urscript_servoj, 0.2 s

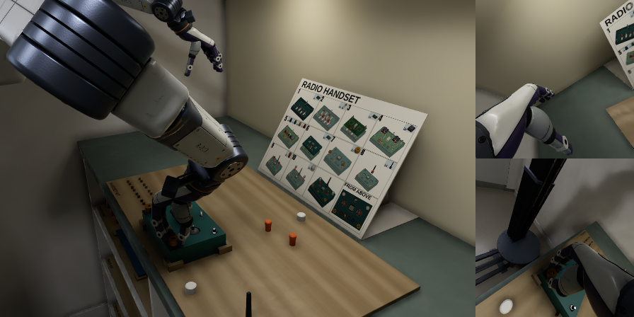R joints 33 79 -75 106 111 -55 -104, 291 -337 68, 0 -1 -100, -35 94 0, 13, tips 14 33 124, 24 62 125, 6 61 124, -10 41 57, -21 41 52. L joints 94 37 -107 90 -122 56 -114, 664 167 269, 0 0 -100, -100 1 0, 96, tips 15 12 123, 21 -106 124, 4 -106 125, -13 -106 122, -28 -104 102. Torso joints 886. Base. Camera 21 -934 509, 53 75 -39, 82 -58 0
servoj([0.5749, 1.3755, -1.3095, 1.8500, 1.9371, -0.9563, -1.8144]) # right
rq_move(220) # right
set_thumb([0.014, 0.033, 0.124]) # right
set_index([0.024, 0.062, 0.125]) # right
set_middle([0.006, 0.061, 0.124]) # right
set_ring([-0.010, 0.041, 0.057]) # right
set_little([-0.021, 0.041, 0.052]) # right
servoj([1.6404, 0.6489, -1.8592, 1.5708, -2.1206, 0.9782, -1.9867]) # left
rq_move(0) # left
set_thumb([0.015, 0.012, 0.123]) # left
set_index([0.021, -0.106, 0.124]) # left
set_middle([0.004, -0.106, 0.125]) # left
set_ring([-0.013, -0.106, 0.122]) # left
set_little([-0.028, -0.104, 0.102]) # left
set_torso([0.886])
set_base([0.000, 0.000, 0.0000])

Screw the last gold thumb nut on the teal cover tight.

servoj([0.5315, 1.4238, -1.3068, 1.8802, 1.9923, -0.8139, -1.7361]) # right
rq_move(254) # right
set_thumb([0.016, 0.044, 0.121]) # right
set_index([0.023, 0.056, 0.123]) # right
set_middle([0.006, 0.057, 0.123]) # right
servoj([1.6395, 0.6479, -1.8594, 1.5674, -2.1194, 0.9771, -1.9890]) # left
set_base([0.000, 0.000, 0.0006])
